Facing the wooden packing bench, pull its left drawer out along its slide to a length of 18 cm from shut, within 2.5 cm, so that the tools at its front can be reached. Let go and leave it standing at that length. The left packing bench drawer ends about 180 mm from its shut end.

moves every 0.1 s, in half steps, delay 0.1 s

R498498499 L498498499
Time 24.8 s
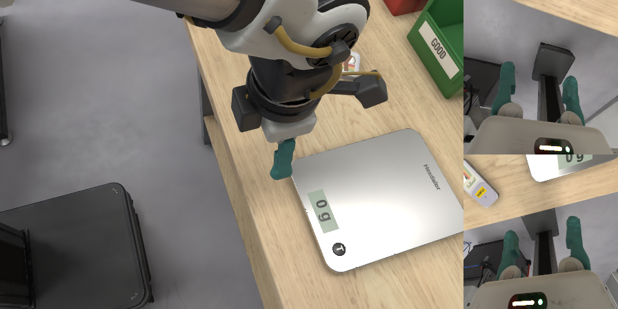C566 R516598298500600499532499405072e452509270 L463610380498600500532501405072e415502354

R487500494505504497500
R470500489513508493493
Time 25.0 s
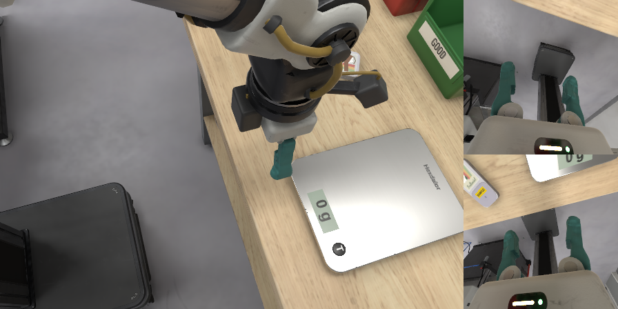C566 R516598298500600499532499405072e452509270 L463610380498600500532501405072e415502354

R446502485523516487500
R427504483534522483495
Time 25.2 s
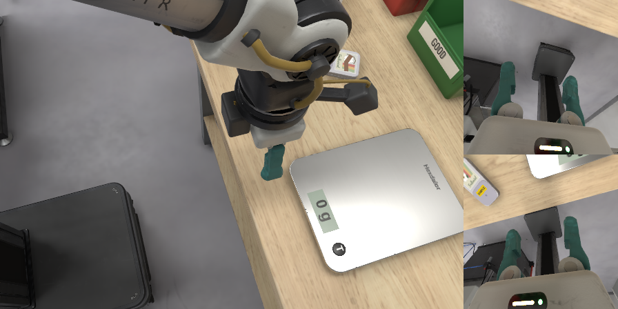C566 R512598297503600504529503404065e450507269 L463610380498600500532501405072e415502354

R414514486542526482500
R411524490545528482495
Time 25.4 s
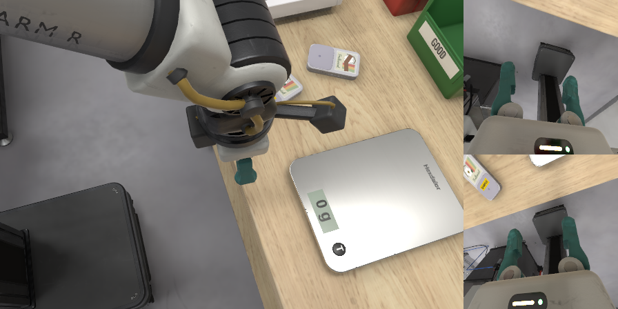C566 R507599297508599512523510403060e444502265 L463610380498600500532501405072e415502354

R427530493538524487500
R453528495527516491500
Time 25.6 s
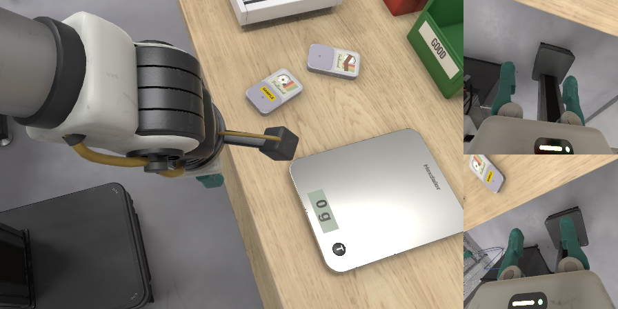C566 R496602296518594528514526404055e438498260 L463610380498600500532501405072e415502354

R473522499518510494500
R478520503515508497500
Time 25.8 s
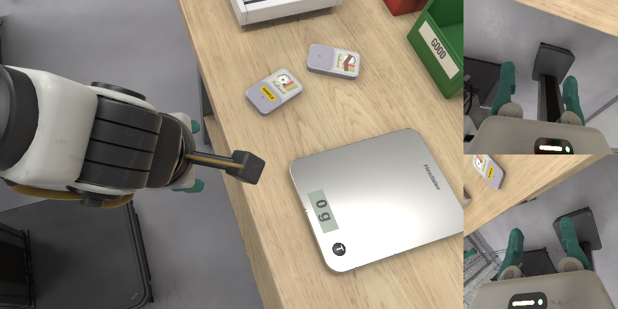C566 R493604295521592534510532406055e436497256 L463610380498600500532501405072e415502354

R478518503515508497500
R479518501517508495500e528514448
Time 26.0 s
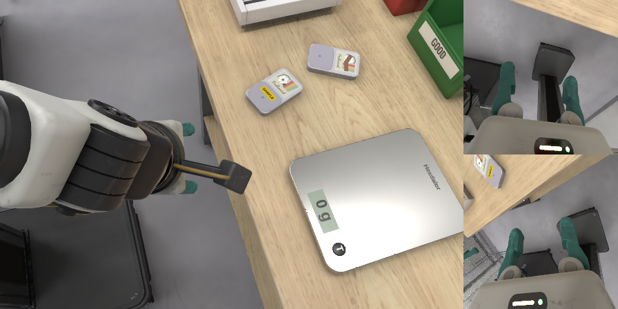C566 R491606296524590537508536407055e437497254 L463610380498600500532501405072e415502354

R474520500515506497495
R473526502516506500500
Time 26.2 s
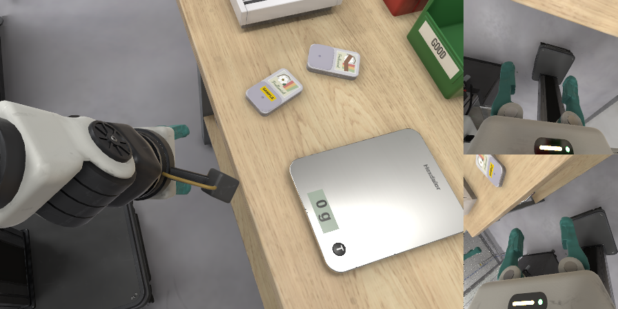C566 R488609296527587542506542410055e439498250 L463610380498600500532501405072e415502354

R478532505520508498500
R485534509521510493505
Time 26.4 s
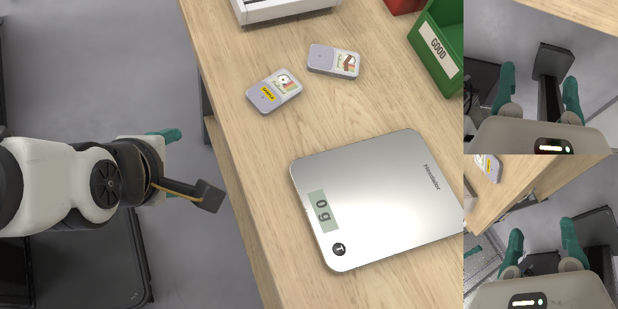C566 R486611296527584546504547412055e442500246 L463610380498600500532501405072e415502354

R488532508522512492500
R485542509525512494495
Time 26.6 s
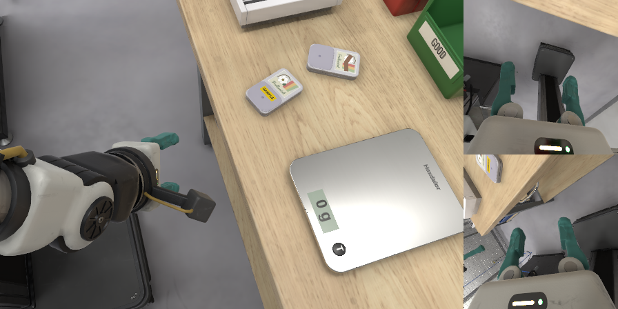C566 R485615297530580551502553415050e445501250 L463610380498600500532501405072e415502354

R488562516536516493500
R491582524543518494493
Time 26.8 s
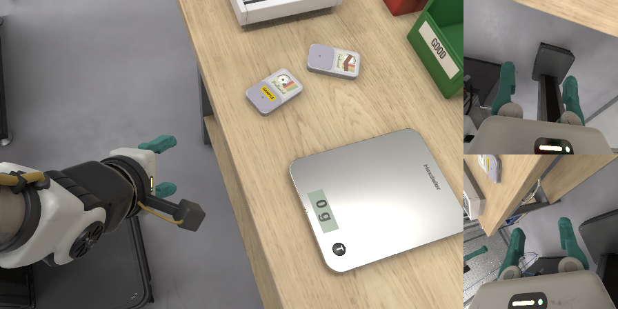C566 R483619299534575557500561420050e450504251 L463610380498600500532501405072e415502354

R499588533549520493500e631660461
R503584541552518495500e606698395
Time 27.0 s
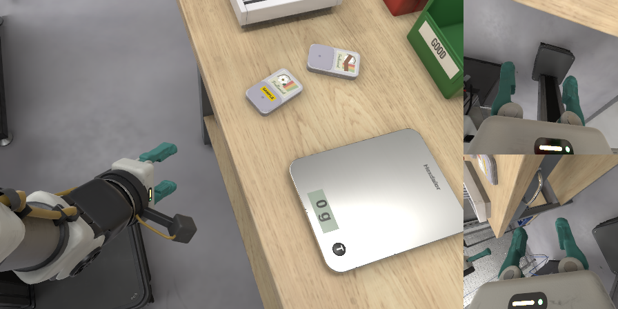C566 R483626301538567563497569428043e462514252 L463610380498600500532501405072e415502354

R510578546555516495500e564726355
R517572549558514495500e517734363 Le503500502
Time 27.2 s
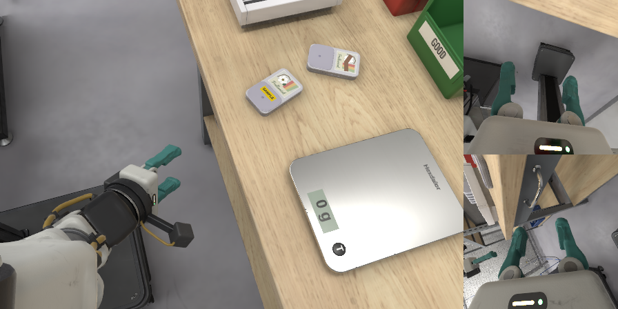C566 R484637306544553572494582444043e473532244 L463610381498600500532501405072e415502354

R526564554558512498500e477720403
R532556553552508498500e458690441
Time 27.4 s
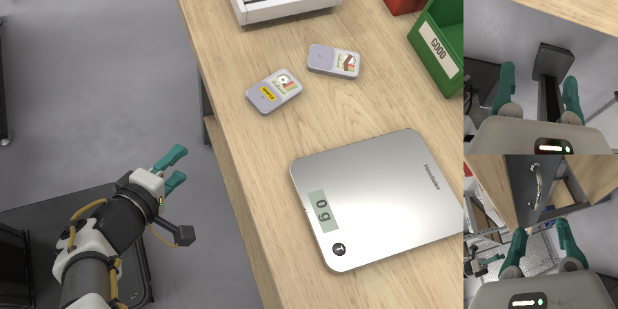C566 R486644311549538579493591460043e476555231 L463610380498600500532501405072e416502354

R528540548544506499500e454646471
R518524532530504498500e465594490
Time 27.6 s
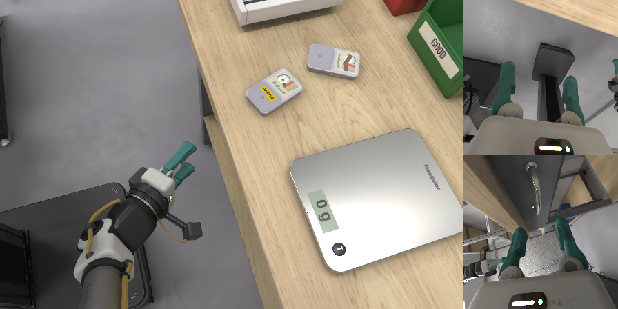C566 R489650316551524583493597476043e473574224 L463610380498600500532501405072e415502354

R508508516517502498500
hold
